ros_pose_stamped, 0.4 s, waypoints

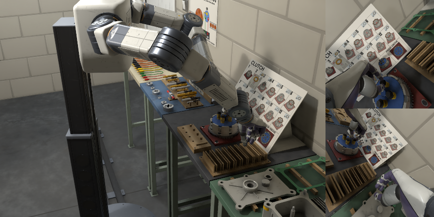R 567 -296 1022, 0 0 -100, 71 70 0, 10, tips 15 34 124, 23 59 125, 6 59 126, -10 40 66, -21 39 59. L 554 7 978, 0 2 -100, -99 -16 -1, 0, tips 13 -35 124, 18 -57 125, 6 -44 67, -9 -40 59, -21 -39 53. Base. Camera 290 -1412 1746, -2 89 -46, 100 1 -2
right_pose: {position: {x: 0.5667, y: -0.2964, z: 1.0216}, orientation: {x: -0.388, y: -0.922, z: 0.000, w: 0.000}}
right_gripper: {position: 0.0100}
right_thumb: {thumb_x: 0.0153, thumb_y: 0.0342, thumb_z: 0.1244}
right_index: {index_x: 0.0232, index_y: 0.0592, index_z: 0.1250}
right_middle: {middle_x: 0.0060, middle_y: 0.0593, middle_z: 0.1256}
right_ring: {ring_x: -0.0101, ring_y: 0.0400, ring_z: 0.0660}
right_little: {little_x: -0.0214, little_y: 0.0392, little_z: 0.0593}
left_pose: {position: {x: 0.5537, y: 0.0067, z: 0.9781}, orientation: {x: -0.762, y: 0.647, z: 0.006, w: 0.010}}
left_gripper: {position: 0.0001}
left_thumb: {thumb_x: 0.0133, thumb_y: -0.0352, thumb_z: 0.1239}
left_index: {index_x: 0.0182, index_y: -0.0569, index_z: 0.1255}
left_middle: {middle_x: 0.0063, middle_y: -0.0437, middle_z: 0.0667}
left_ring: {ring_x: -0.0094, ring_y: -0.0402, ring_z: 0.0589}
left_little: {little_x: -0.0209, little_y: -0.0395, little_z: 0.0534}
base: {forward: 0.0000, left: 0.0000, turn_left: 0.000}

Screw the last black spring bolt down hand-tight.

right_pose: {position: {x: 0.5664, y: -0.2966, z: 1.0216}, orientation: {x: -0.388, y: -0.922, z: 0.000, w: 0.000}}
right_thumb: {thumb_x: 0.0161, thumb_y: 0.0347, thumb_z: 0.1244}
right_ring: {ring_x: -0.0101, ring_y: 0.0400, ring_z: 0.0655}
right_little: {little_x: -0.0207, little_y: 0.0393, little_z: 0.0588}
left_pose: {position: {x: 0.5529, y: 0.0058, z: 0.9794}, orientation: {x: -0.516, y: 0.857, z: 0.008, w: 0.005}}
left_gripper: {position: 0.0000}
left_thumb: {thumb_x: 0.0190, thumb_y: -0.0490, thumb_z: 0.1196}
left_index: {index_x: 0.0185, index_y: -0.0428, index_z: 0.1204}
left_middle: {middle_x: 0.0063, middle_y: -0.0448, middle_z: 0.0631}
left_ring: {ring_x: -0.0099, ring_y: -0.0417, ring_z: 0.0567}
left_little: {little_x: -0.0207, little_y: -0.0405, little_z: 0.0518}
